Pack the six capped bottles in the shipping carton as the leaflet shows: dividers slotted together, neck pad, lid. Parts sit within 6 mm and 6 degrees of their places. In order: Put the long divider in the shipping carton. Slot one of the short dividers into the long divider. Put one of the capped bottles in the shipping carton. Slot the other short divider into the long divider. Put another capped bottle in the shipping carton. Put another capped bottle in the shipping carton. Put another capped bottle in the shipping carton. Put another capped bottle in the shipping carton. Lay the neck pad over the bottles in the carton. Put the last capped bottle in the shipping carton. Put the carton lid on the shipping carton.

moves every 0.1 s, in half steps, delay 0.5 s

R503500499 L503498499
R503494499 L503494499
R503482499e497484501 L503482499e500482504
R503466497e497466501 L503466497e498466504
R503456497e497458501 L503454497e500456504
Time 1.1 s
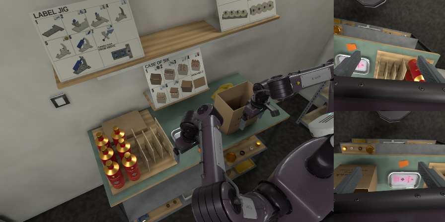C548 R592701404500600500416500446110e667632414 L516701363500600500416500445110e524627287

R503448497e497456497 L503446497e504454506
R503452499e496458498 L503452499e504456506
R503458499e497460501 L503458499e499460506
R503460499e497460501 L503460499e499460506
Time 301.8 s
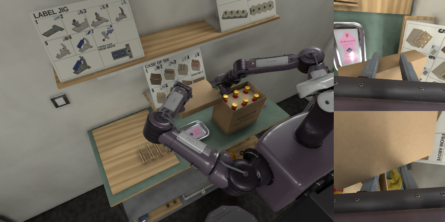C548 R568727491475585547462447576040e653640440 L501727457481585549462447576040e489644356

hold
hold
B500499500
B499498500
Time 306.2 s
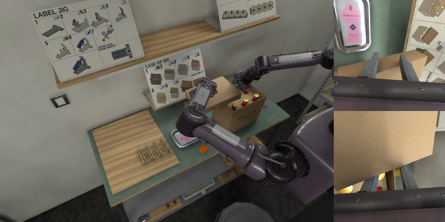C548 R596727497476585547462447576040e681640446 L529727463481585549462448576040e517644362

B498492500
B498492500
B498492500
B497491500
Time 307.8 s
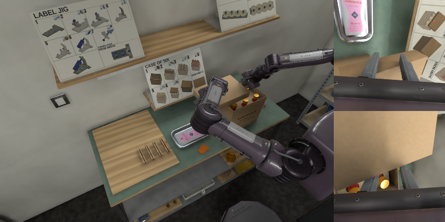C548 R609727500475585547462447576040e694640449 L542727466481585549462447576040e530644365

B498493500
B498494500
B498495500
B499496500
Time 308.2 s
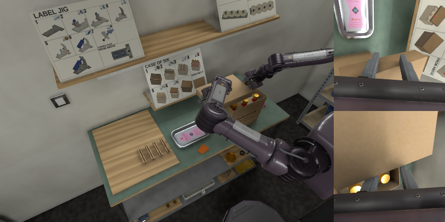C548 R613727501475585547462447576040e698640450 L547727467481585549462447576040e534644366

B499497500
B500498500
hold
hold
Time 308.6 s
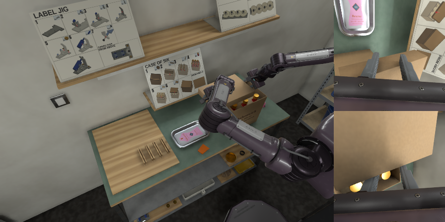C548 R617727501475585547462447576040e701640450 L550727468481585549462447576040e538644366

B499499500
B499498500
B499497500
B499496500
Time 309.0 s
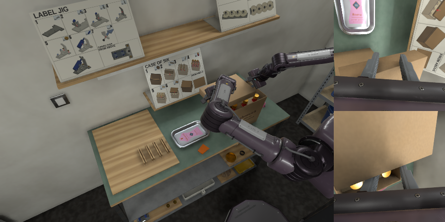C548 R618726502475585547462447576040e703640451 L551727468481585549462447576040e539644367

B499495500
B499494500
B498494500
B498493500
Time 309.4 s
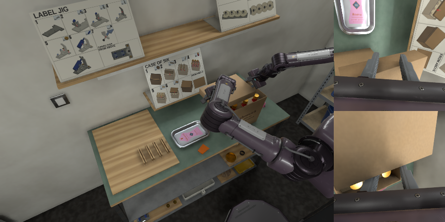C548 R618727502476585547462447576040e704640451 L551727468481585549461447576040e540644367

B498492500
B498492500
B497491500
B497491500
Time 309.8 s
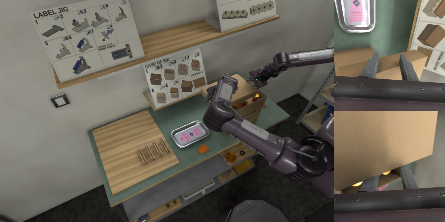C548 R620726502475585547462447576040e705640451 L554727468481585549462447576040e542644367

B498490500
B498490500
B497490501
B497490500
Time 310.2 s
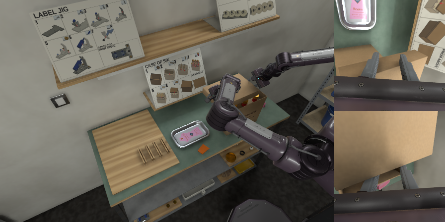C548 R624726503475585547462447576040e709640452 L557727469481585549461447576040e545644368

B497490500
B497490500
B498490500
B498491500
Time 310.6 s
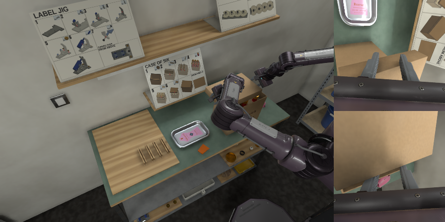C548 R628726504475585547462447576040e713640453 L561727470481585549461447576040e549644369

B498492500
B498492500
B498492500
B498493500
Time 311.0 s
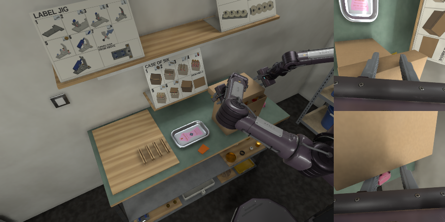C548 R633727505475585547462447576040e718640454 L566727471481585549461447576040e554644370

B498494500
B498495500
B499496500
B499497500
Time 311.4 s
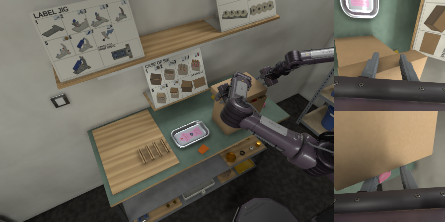C548 R637727506475585547462447576040e722640455 L570727472481585549461447576040e558644371

hold
B500499500
hold
hold
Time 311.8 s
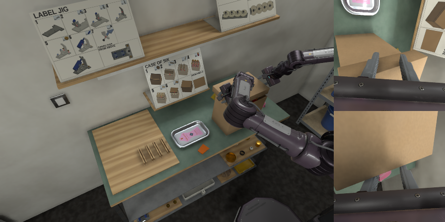C548 R640727506475585547462447576040e724640455 L573727472481585549461447576040e561644371

hold
hold
hold
hold
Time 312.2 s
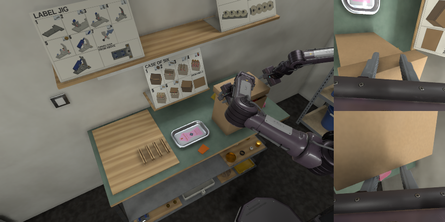C548 R641727506475585547462447576040e725640456 L574727473481585549461447576040e562644371

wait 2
R482496486
R484496487 L525496506
R486498487499496506500 L529496508
R488500488 L529498508
R489500489 L531498509503504497500
R491504492499496508500 L533498510
R491508492 L535500510503504497500
R491508490 L535504509
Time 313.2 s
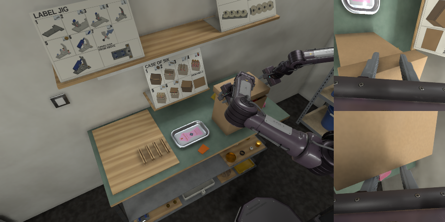C548 R641727506475585547462447576040e726640456 L574727473481585549461447576040e562644371

R489506489 L534504506503502497500
R487506490499496506500 L532504507
R486506487 L529506508
R484506487 L527506507504504495500
